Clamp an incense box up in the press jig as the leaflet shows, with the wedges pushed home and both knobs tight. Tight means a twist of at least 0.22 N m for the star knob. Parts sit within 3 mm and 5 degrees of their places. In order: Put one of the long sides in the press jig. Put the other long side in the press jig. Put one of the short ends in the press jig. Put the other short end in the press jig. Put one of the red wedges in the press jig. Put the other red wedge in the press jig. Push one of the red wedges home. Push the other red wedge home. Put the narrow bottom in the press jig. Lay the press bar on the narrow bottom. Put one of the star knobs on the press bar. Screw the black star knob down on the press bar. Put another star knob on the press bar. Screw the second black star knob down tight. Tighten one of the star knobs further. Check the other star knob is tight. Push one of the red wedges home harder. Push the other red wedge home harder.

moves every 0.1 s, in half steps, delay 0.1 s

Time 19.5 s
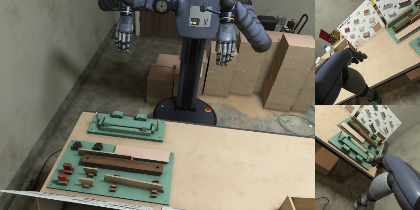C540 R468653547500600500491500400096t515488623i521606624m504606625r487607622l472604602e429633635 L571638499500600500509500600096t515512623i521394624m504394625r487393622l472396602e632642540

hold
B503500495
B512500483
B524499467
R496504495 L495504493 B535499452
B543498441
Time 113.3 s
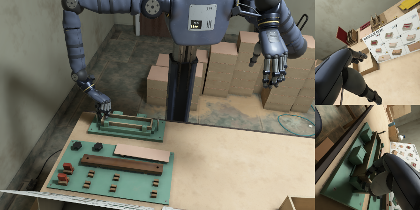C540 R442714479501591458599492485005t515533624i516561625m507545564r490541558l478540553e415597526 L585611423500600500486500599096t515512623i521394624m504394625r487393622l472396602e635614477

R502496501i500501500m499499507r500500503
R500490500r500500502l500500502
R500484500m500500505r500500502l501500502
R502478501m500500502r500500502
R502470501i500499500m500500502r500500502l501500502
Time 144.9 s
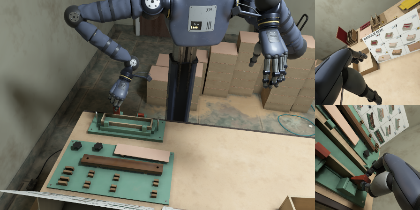C540 R458703483465594495487490401003t515533624i516557626m507545563r490543556l478542551e416610522 L585611423500600500486500599096t515512623i521394624m504394625r487393622l472396602e635614477

R499502502
R500502500
R500504500
R500504500
R500504500
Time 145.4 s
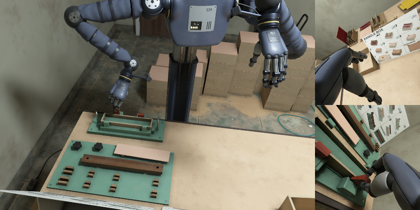C540 R458704483465594495487490401003t515533624i516557626m507545563r490543556l478542551e416610521 L585611423500600500486500599096t515512623i521394624m504394625r487393622l472396602e635614477

R500506500
R500506500
R500506500
R500506500
R502508501
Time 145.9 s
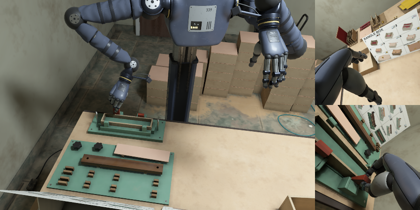C540 R458705483465594495487490401003t515533624i516557626m507545563r490543556l478542551e416611521 L585611423500600500486500599096t515512623i521394624m504394625r487393622l472396602e635614477

R502508501
R500506500
R500506500
R502506501
R499506502
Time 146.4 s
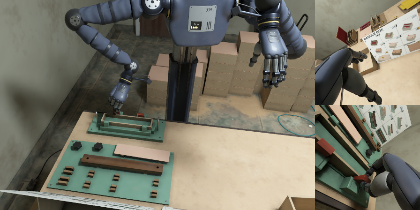C540 R458707483465594495487490401003t515533624i516557626m507545563r490543556l478542551e417613520 L585611423500600500486500599096t515512623i521394624m504394625r487393622l472396602e635614477

R499504502
R500504500
R502504501
hold
hold
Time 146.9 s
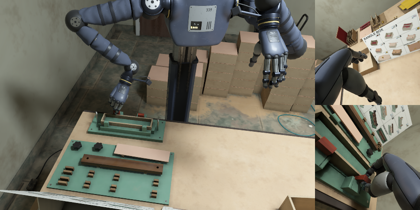C540 R458709483465594495487490401003t515533624i516557626m507545563r490543556l478542551e417614519 L585611423500600500486500599096t515512623i521394624m504394625r487393622l472396602e635614477

hold
Rt500504499i501496499
Rt500499500i500499500
Rt500498500i500501500
Rt500497500i499503500
Rt500497500i499504500
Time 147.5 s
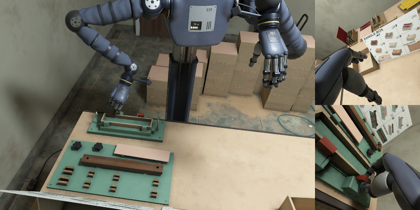C540 R458709483465594495487490401005t515531624i516558626m507545563r490543556l478542551e417614519 L585611423500600500486500599096t515512623i521394624m504394625r487393622l472396602e635614477

Rt500493500i499511499m500500502r500499502l500499501
Rt500496500i499509499m500500504r500500504l501498505
Rt500497500m500499504r500499505l500499503
Ri500502500m499499507r500497505l501498506
Rm499500504r500497504
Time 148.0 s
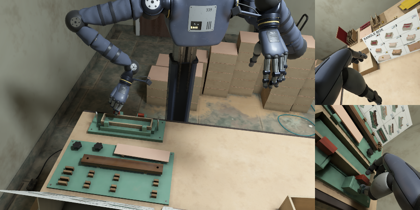C540 R458709483465594495487490401016t515526624i515569625m507544567r490542560l478540555e417614519 L585611423500600500486500599096t515512623i521394624m504394625r487393622l472396602e635614477

Rm499501504r500498503
Ri500499500m500500502r500500502l500500502
R500498500m500500502r500500502
R500494500m500500502
R500486500498500499500m500500502r500500502
R500482500496500495500m500500502
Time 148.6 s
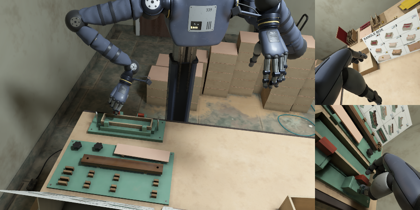C540 R458708483465594495487490401016t515525624i515569625m506544572r490540565l479539559e417613520 L585611423500600500486500599096t515512623i521394624m504394625r487393622l472396602e635614477

R496480503491498488500
R494478503487496482500m500500501
R491482504486494476500
R492486502483494472500
R494492503483494472500
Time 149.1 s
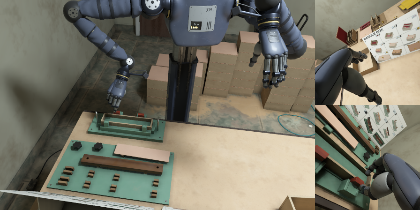C540 R457703483478596486488482402016t515525624i515569625m506543574r490540566l479539559e415604526 L585611423500600500486500599096t515512623i521394624m504394625r487393622l472396602e635614477

R494494503486494476500
R495498502488496480500
R497500501492498486500
R499500502495498493500
hold
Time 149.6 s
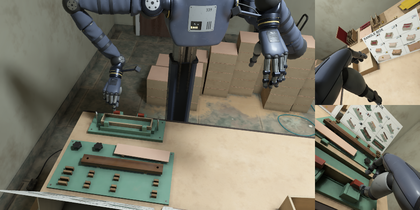C540 R457702483498596473487473405016t515525624i515569625m506543574r490540566l479539559e414598530 L585611423500600500486500599096t515512623i521394624m504394625r487393622l472396602e635614477

hold
hold
Rt505502501i500504501m500500501
Rt528515497i500521500m499500514r500500506l500500501
Rt547534485i501549491m498529546r499507531l499500516
Rt547552468i509564476m496582545r494547553l493522540
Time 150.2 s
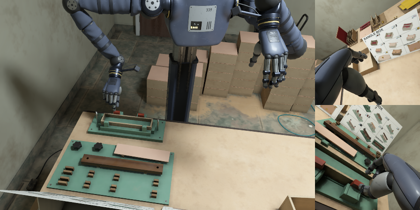C540 R457702483499596472487472405016t522528625i515574626m506543577r490540567l479539560e414598530 L585611423500600500486500599096t515512623i521394624m504394625r487393622l472396602e635614477

Rt522560457i507551474m499602517r494592535l482565537
Rt497550461i509528480m500580487r494593504l482580512
Rt486529478i505510491r496559482l485560490
Rt490510494i503500501m501508494l496520490
Rt496494506i495477519m500479513r500496503l498504497
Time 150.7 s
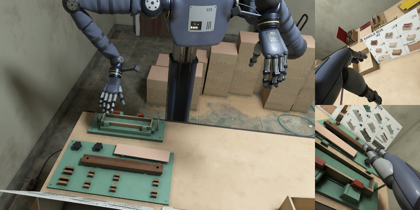C540 R457702483499596472488472405028t562600575i525642599m504646609r483635607l460614594e414598530 L585611423500600500486500599096t515512623i521394624m504394625r487393622l472396602e635614477

Rt494478512i491445529m499432516r502455517l501484509
Rt483464512i492420523m501403483r505412498l511443508
Rt471455502i497429508m502421455r506413461l518424480
Rt472463495m503461453r505446451l515441460
Rt481475494i501483497m501492476l510476463
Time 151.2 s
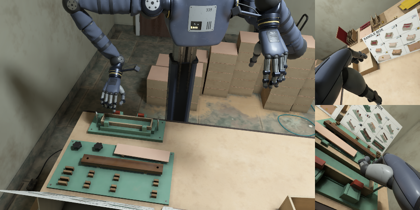C540 R457702483499596472487472405000t542570588i516567629m505552600r488555605l468562600e414598530 L585611423500600500486500599096t515512623i521394624m504394625r487393622l472396602e635614477

Rt490488495i500494498m500499492r501498490
Rt495498496m500500497r501500494l501500494
R499502502t497499498r500501495
R501504503t499500499l500501497
R502508505t499500499
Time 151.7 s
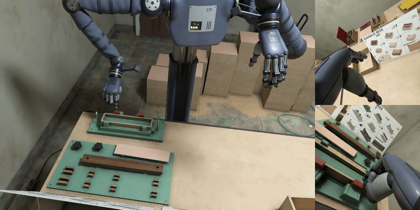C540 R457702483499596472488472405000t522544582i517547624m506544574r490540568l478538561e414598530 L585611423500600500486500599096t515512623i521394624m504394625r487393622l472396602e635614477

R501510507t499500499
R501510507
R502510505
R501510503
R499510502
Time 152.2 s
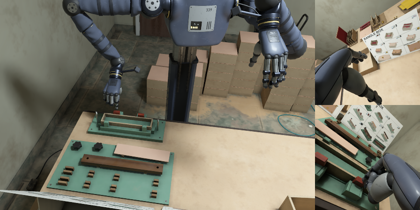C540 R457704485499596472487472405000t521544581i518546624m506544574r490540566l477539560e414600528 L585611423500600500486500599096t515512623i521394624m504394625r487393622l472396602e635614477

R499506502
R499504502
R500504500
R500504500
R502504501
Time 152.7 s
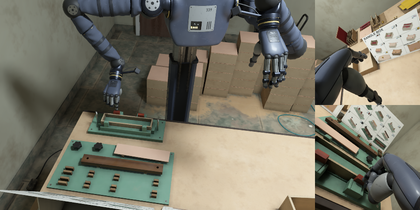C540 R457706485499596472488472405000t521544581i518546624m506544574r490540566l478539560e414602528 L585611423500600500486500599096t515512623i521394624m504394625r487393622l472396602e635614477

R502504501
R502504501
R502506501
R500506500
R499506502i500503501
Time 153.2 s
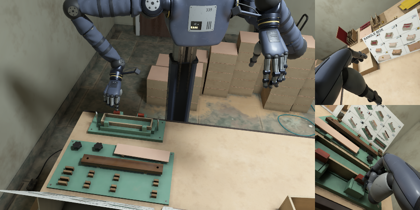C540 R457707485499596472487472405000t521544580i518546624m506544574r490540566l478539560e414603527 L585611423500600500486500599096t515512623i521394624m504394625r487393622l472396602e635614477

R500508500
R500510500
R500512500501500498500i499504501
hold
R501514498
R501516498i499503501
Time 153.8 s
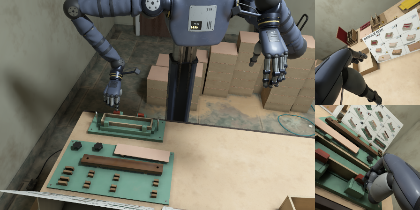C540 R457707485500596471487471405000t521544580i518546624m506544574r490540566l478539560e414603527 L585611423500600500486500599096t515512623i521394624m504394625r487393622l472396602e635614477

R500516500
R500518500
R501520498i499505501
R499522497
R499524497i499506502
Ri499504501
R497502496500500500500i499505501
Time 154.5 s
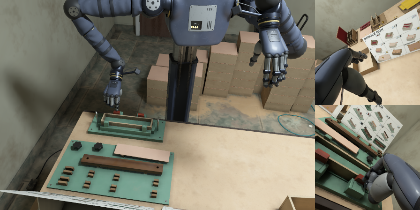C540 R457707485500595470487470405000t521544580i517546624m506544574r490540566l478539560e414604527 L585611424500600500486500599096t515512623i521394624m504394625r487393622l472396602e635614477

R497504496503500499500i499506501
Ri499503501
R502504501i499503501
Ri499502501
hold
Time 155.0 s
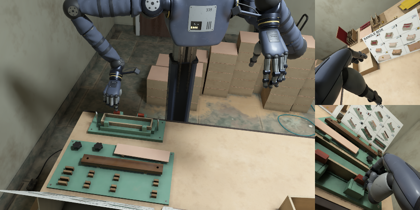C540 R457707485500596471487471405000t521544580i517549624m506544574r490540566l478539560e414603527 L585611423500600500486500599096t515512623i521394624m504394625r487393622l472396602e635614477

Ri500501501
R500508500502500501500i500501501
R502514501i500501501
R502520501
R500524500
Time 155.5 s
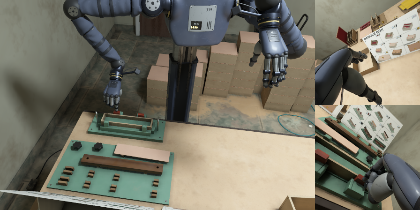C540 R457707485499595470487470405000t521544580i517548625m506544574r490540566l478539560e414603527 L585610423500600500486500599096t515512623i521394624m504394625r487393622l472396602e635614477

R500526500
R499530502i499503501
hold
hold
R498532499
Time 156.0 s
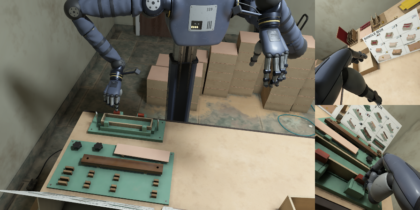C540 R457707485499595469487469406000t521544580i517549625m506544574r490540566l478539560e414604527 L585611424500600500486500599096t515512623i521394624m504394625r487393622l472396602e635614477

Ri500501500
hold
Ri499500500
Ri500502501
hold
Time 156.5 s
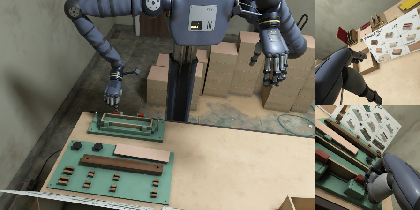C540 R457707485499595468487469406000t521544580i517549625m506544574r490540566l478539560e414604527 L585611424500600500486500599096t515512623i521394624m504394625r487393622l472396602e635614477

Ri500499500
hold
Ri500499500
R498528499
R498520499
R499510497
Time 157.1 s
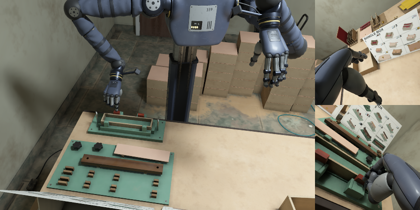C540 R457707485500595469487469406000t521544580i517548625m506544574r490540566l478539560e414604527 L585611423500600500486500599096t515512623i521394624m504394625r487393622l472396602e635614477

R499500497
R504492497
R510486499
R522486498
R532492495
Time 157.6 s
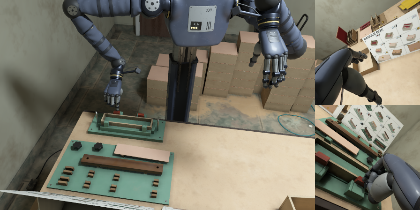C540 R458705484500596471487472405000t521544580i517547624m506544574r490540566l478539560e414602527 L585611423500600500486500599096t515512623i521394624m504394625r487393622l472396602e635614477

R543496492
R553498491
R562500491
R568500489
R565500490
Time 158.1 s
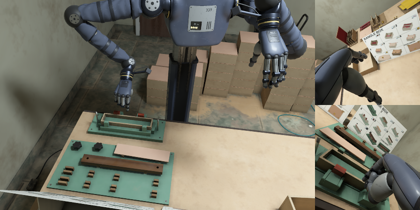C540 R472704482500596472487472405000t521544580i517547624m506544574r490540566l478539560e415610523 L585611423500600500486500599096t515512623i521394624m504394625r487393622l472396602e635614477

R556502494
R543506496
R534508496
R524508497
R516506500
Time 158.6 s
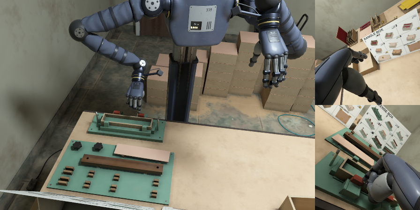C540 R485705480500596471487472405000t521544580i517547624m506544574r490540566l478539560e420623517 L585611423500600500486500599096t515512623i521394624m504394625r487393622l472396602e635614477

R509504500
hold
hold
hold
R500504500
R499510497
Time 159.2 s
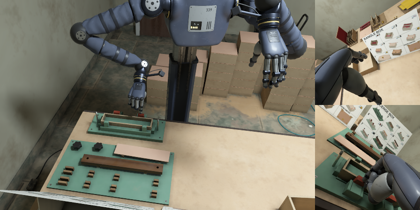C540 R486706480500596471487472405000t521544580i517547624m506544574r490540566l478539560e421625516 L585611423500600500486500599096t515512623i521394624m504394625r487393622l472396602e635614477

R500514496
R499516497
R500520500
R498526499
R498530499i500503501
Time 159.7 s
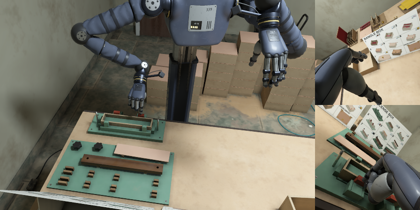C540 R486707480500595470487470405000t521544580i517546624m506544574r490540566l478539560e421626515 L585610424500600500486500599096t515512623i521394624m504394625r487393622l472396602e635614477

hold
R498532499
Ri499504501
R498534499
Ri499503501
R498532499
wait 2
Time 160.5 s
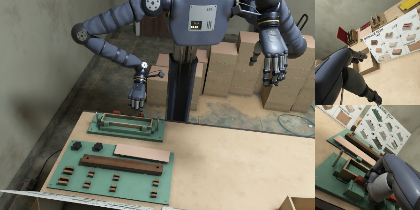C540 R486707480500595469487469406000t521544580i518546624m506544574r490540566l478539560e421627516 L585610424500600500486500599096t515512623i521394624m504394625r487393622l472396602e635614477

Ri499504501
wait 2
R498526499
R498518499
R499506497
R499494497i499504501
R499484497i499505501
R500476500i500503501
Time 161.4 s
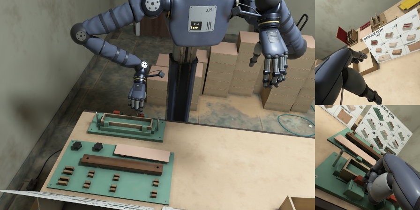C540 R486707480500596471487472405000t521544580i517546624m506544574r490540566l478539560e421626516 L585611423500600500486500599096t515512623i521394624m504394625r487393622l472396602e635614477

R500482500i500501500
R500494500i500502501
Ri499502501
Ri500502501
L500502500
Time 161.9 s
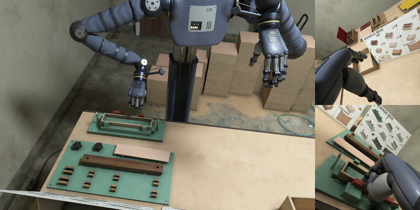C540 R486703480500596471487472405000t521544580i517547624m506544574r490540566l478539560e420624516 L585611423500600500486500599096t515512623i521394624m504394625r487393622l472396602e635614477

hold
R501498498
R502494492
R502490483503500499500i499500500
R507486472504500500500
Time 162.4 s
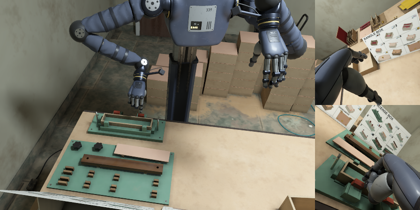C540 R486703479500596471487472405000t521544580i518548624m506544574r490540566l478539560e420623516 L585611423500600500486500599096t515512623i521394624m504394625r487393622l472396602e635614477

R510486457507500499500
R511490442512502500500
R509494430512502500500
R508498424512502500500
R509502422513502501500
